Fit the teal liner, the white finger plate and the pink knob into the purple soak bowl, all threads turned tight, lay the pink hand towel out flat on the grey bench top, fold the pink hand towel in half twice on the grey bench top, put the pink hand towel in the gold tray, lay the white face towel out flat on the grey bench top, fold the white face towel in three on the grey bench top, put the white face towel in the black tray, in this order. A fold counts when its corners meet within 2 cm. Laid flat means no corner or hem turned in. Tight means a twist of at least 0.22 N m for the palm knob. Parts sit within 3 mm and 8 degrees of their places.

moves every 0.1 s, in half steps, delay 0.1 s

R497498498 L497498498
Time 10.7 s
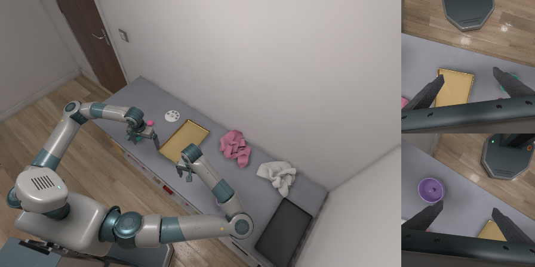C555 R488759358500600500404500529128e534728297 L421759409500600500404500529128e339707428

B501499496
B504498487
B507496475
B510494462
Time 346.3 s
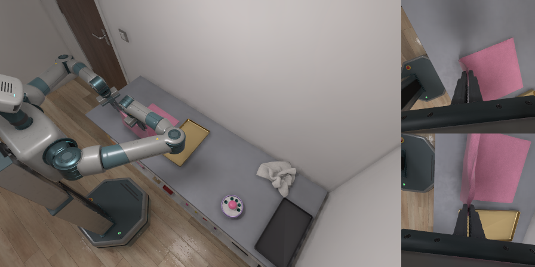C555 R409772448508599511564486576005e466707384 L361772488510599511578485560004e287711532

R534490538496500502500 L534492538496492502500
R545490551495500504500 L542490551496492502500
R551496557496500502500 L549496559496490502500
R552504558496500502500 L551504560495490504500
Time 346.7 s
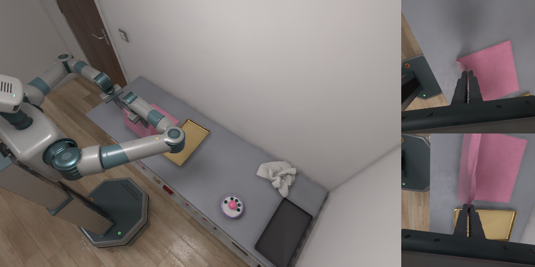C555 R415770455507599509564489576005e466706385 L367771495508599509576488564004e289710532

R550516554497500501500 L551516557496490502500
R550524554497500501500 L551526557498490503500e528506495
R550532551497500501500 L552532555499490502500
R550536551496500502500 L552534555499490502500
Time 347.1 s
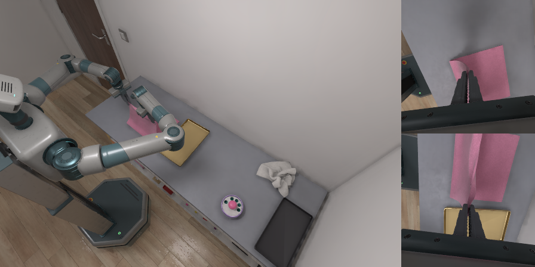C555 R424773465505600506564492576005e465707389 L376774505506600507572491569004e294711531

R550542551 L548538553497490501500
R548548550499500502500 L545544551497492501500
R546556546499500502500 L540552547497492501500
R541560543 L540558545499492502500
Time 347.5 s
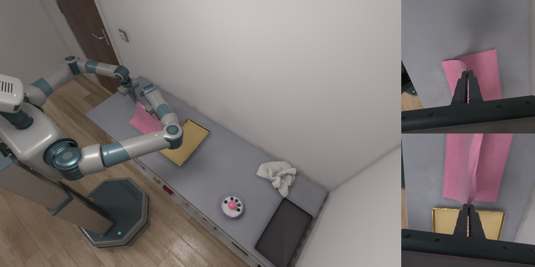C555 R433780474503600504564494576005e462711393 L385780515505600505568493573004e299714529

R539564539497500501500 L539564542499494502500
R536566539497500501500 L540564540499494502500
R535568537497500501500 L536566539499496502500
R534568536499500502500 L533568537498496503500
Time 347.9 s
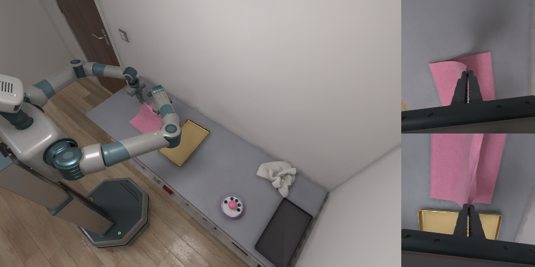C555 R440791482502600503564497576005e458716398 L393791522503600503566495575004e306719526

R531572529499500502500 L527570535
R526572525497500501500 L524572529498498503500
R522572520497500501500 L519570525499498502500
R518564520497500501500 L516566523499498502500
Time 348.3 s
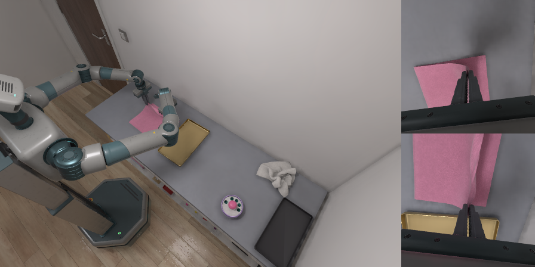C555 R445803487500600501565499576005e454722404 L398803528501600501565498576004e313725522

R514552515 L512554518
R510540510 L507542515499500502500
R508524503 L504524508
hold
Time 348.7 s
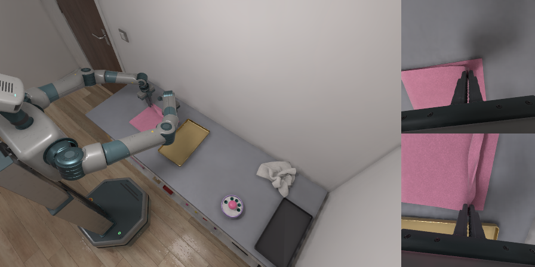C555 R448812491500600500565500576005e451726407 L401812532501600500565499576004e317728519

hold
R498502496
R498502496497500501500
hold
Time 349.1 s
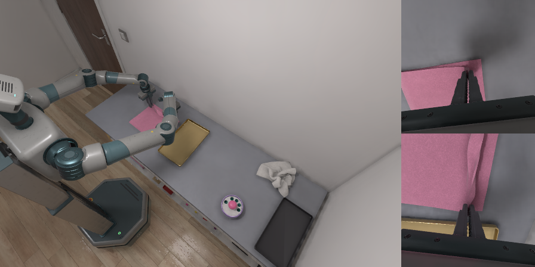C555 R448813491500600500565500576005e450726407 L401813532501600500565499576004e317729519

hold
hold
R506500502502500497517 L502500504504498498517
R512500508506500495534 L508500510506498495534
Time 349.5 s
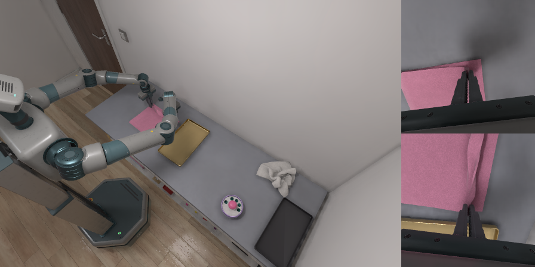C555 R448813491500600500565500576016e450726407 L401813532501600501565499576004e317729519

R514500515507500493500 L511500515507500493500
R513498516510500492516 L514500515507500493521
R513498516510500492500 L514498515509500494500
R513496516510500492517 L514496515510500492517
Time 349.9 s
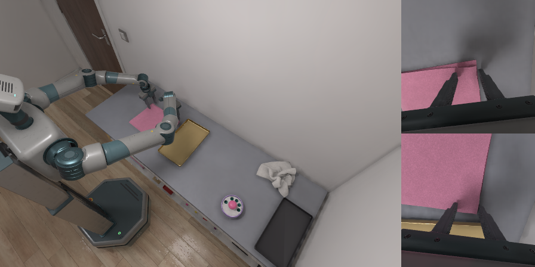C555 R451813494504600505564493576055e451726407 L403813535505600506564493576055e317729519

R511496515508500491500 L513494514510500492500
R511492515507500493500 L513492514508500491500
R508482510506500495500 L508482510
R505470503 L504472505
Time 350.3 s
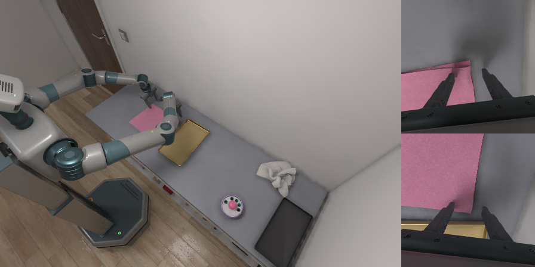C555 R453812497508599510564487576072e451725407 L406812538509599510564486576072e316728519

R501458498 L502458501
R498450496 L499448497
R498448499 L499444497
R498452499 L499450497
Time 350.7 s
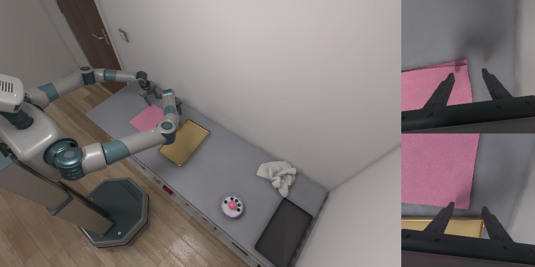C555 R454804497509599511564486576072e453721405 L406804538510599511564485575072e315724521

R498468499 L498468496
hold
L498494499
hold
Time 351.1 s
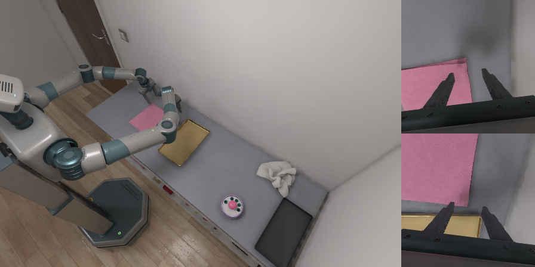C555 R454801497509599511564486576072e454719405 L406800538510599511564486576072e315722522

hold
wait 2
B500499505
B501497519
B501495537
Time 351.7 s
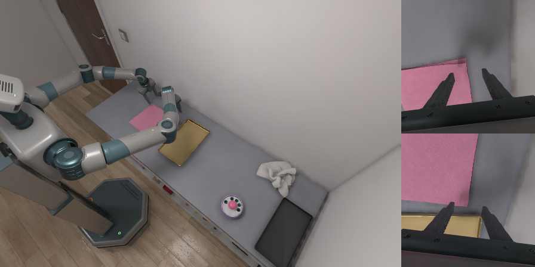C555 R453801498509599511563486576072e453719408 L405800539509599511563486576072e313722521

B502493551
B502492556
R498496499 B502492552
B501494539
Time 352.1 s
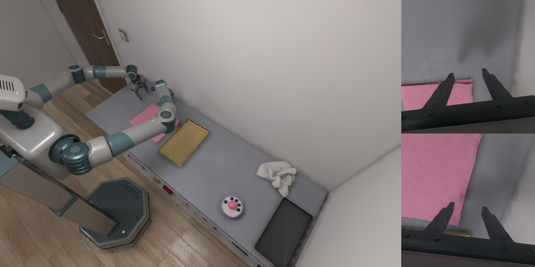C555 R436801517507599512551486585072e449719429 L382801550508599512551486585072e293722519

B500497520
hold
hold
hold
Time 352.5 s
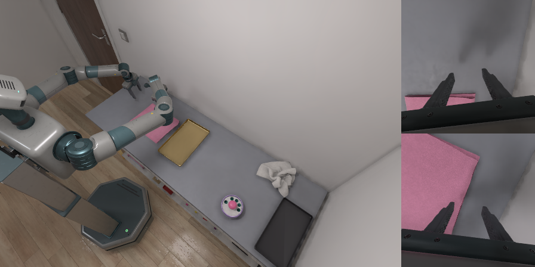C555 R429801522507599512547486587072e448719433 L374800553507599512547486587072e289722518

hold
R497498501499508502500 L497498491500508500500
R494498501498518503503 L495498479499518502503
R489498502497530505500 L491498467498530503500
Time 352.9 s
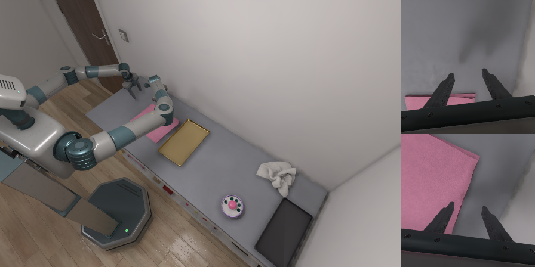C555 R429801523506599512549487586072e447720434 L374800552507599512549486586072e288722518

R485500504495538504495 L487500462498538503494
R484500506495542504500 L487500459497542505500
R483500507494542505500 L486500456497544505500
R485500507495544507500 L487498455498544506500
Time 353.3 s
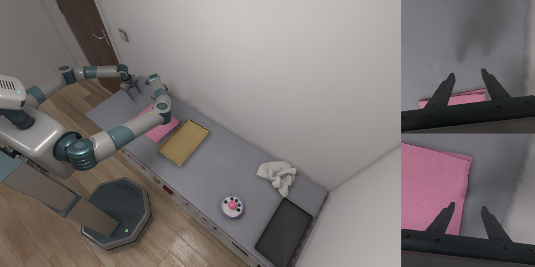C555 R427801524506600507568491573068e443720437 L373801546507599509567488573069e285722519

R483502507495544507497 L487498455498544506500
R484502506495544507507 L487500455497544505500
R481500506495544507500 L487502455497544505497
R483500507495544504500 L486502454497544505507
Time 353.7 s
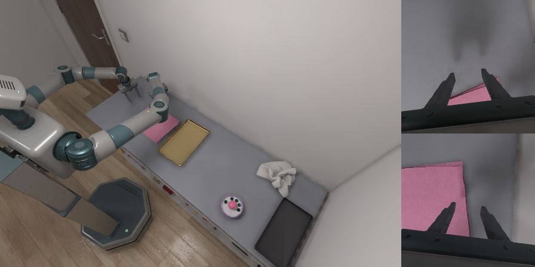C555 R424802525502600503585496553065e439721441 L371801538506600506585492552069e283722519

R480500508496544502500 L486500454497544505500
R478502511497544501500 L485500455497544505500
R476504513499544497497 L485500455497544505497
R474506513499544494507 L486500454498546506500
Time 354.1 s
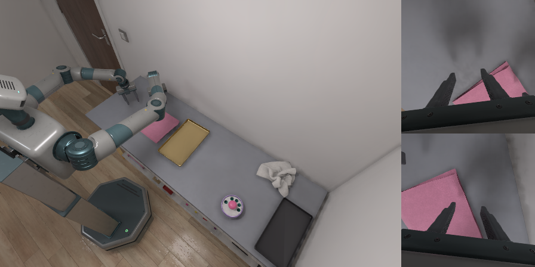C555 R421802527501600500596499528065e434722444 L368801531504600503596495528064e281722519

R474506513499544494500 L487500455498544506500
R474506513499544494500 L489500453497544505500
R476506513500544493500 L490502454496544502500
R475506512500544493500 L496504453497544501500
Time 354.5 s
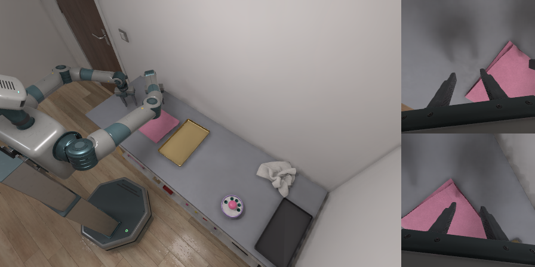C555 R416804530504600498600496501062e427722449 L366802523502600501600498501063e280721520

R472504512500544493503 L503508451498544496503
R473504511499544494500 L509510448497544493500
R470506511499542494495 L510510446496544492494
R473508511500544493500 L510510446496544492500e499508497
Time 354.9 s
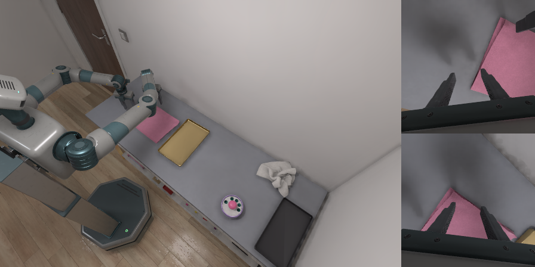C555 R412805533507600496596492474065e419723453 L367804515504600499596496474066e280723519

R473508511500544493500 L510512446497544491500
R473506511500544493500 L512512445497544491500
R473508511501542496500 L510516446497542491500
R474516509501536496500 L510522454496534492500
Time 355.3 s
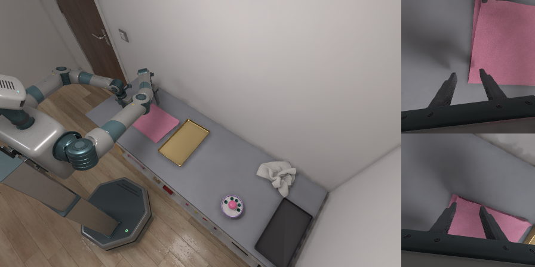C555 R407807535509599493586488450060e409723457 L369806506508600495586490449060e280725519

R480526508501528496500 L509532462496526495500
R485530504499516497503 L508534474498516496500
R491530503 L506532485
R495526497501502498496e389500520 L504528491
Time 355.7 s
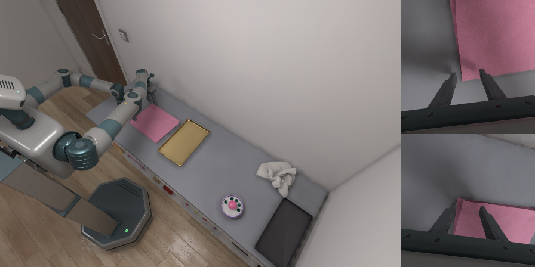C555 R404812538510599491576487437063e394724461 L370811500511599492576487437060e280729517

R496516492e412498515 L502520494
hold
R500498490
hold
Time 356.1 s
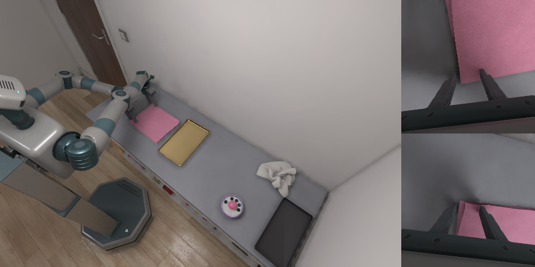C555 R403815538510599491576487436060e382723463 L370815499511599492576486437060e281731517

hold
L501498498
hold
hold
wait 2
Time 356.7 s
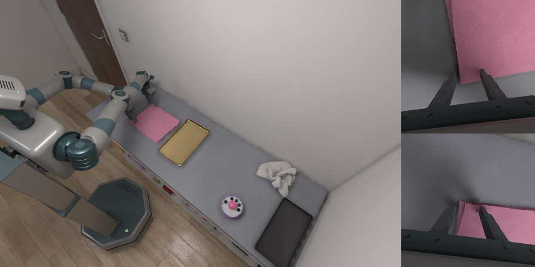C555 R403815538510599491576487437060e382723463 L371815499511599492576486437060e281731517

hold
L502498497
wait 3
R498502489e535512492 L499504497
R497510486e558522487 L498510496499502502500
R497516483 L496516495
R495516482502500501500 L498516496501502503500
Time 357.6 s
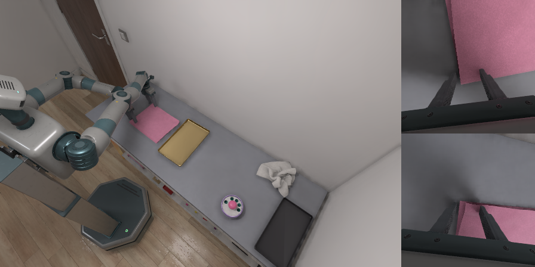C555 R403816538511599491576486437060e389726461 L370816499511599491576486436060e281731516

L498512496
R496500488
hold
hold
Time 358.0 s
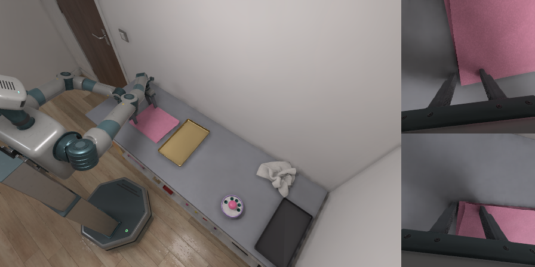C555 R403818537510599492576487436060e395727460 L370818499510599492576487436060e282732516

R498500489
R498500489499500502493 L499500497500500500493
R502502487 L502500494
R503502485498500499488 L505500493498500499486
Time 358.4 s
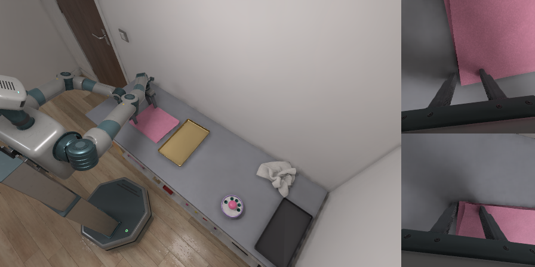C555 R403818537510599492576488436053e395727460 L370818499510599492576487436053e282732516

R506502485 L508500491
R507502486497498498493 L508500491498500499493
R509502484 L508500491498500499500
R509500484497500498493 L506500492498500499494
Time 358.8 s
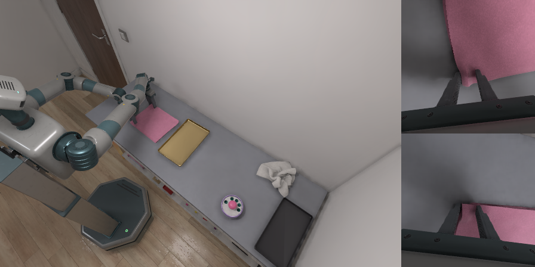C555 R403818537510599491576486437040e394727460 L371818497510599491576486436039e282733516

R511500481 L506500492
R511500484499500497493 L508500491498500499493
R511500484 L510500490
R509500487 L506500492
